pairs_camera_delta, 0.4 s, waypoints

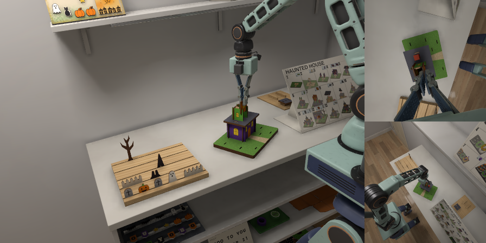R 258 -89 1164, 10 89 44, 78 21 -59, 3. Base. Camera 650, -10 -89 -44

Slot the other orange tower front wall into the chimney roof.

position x=+1 y=+9 z=+5 grip=-3
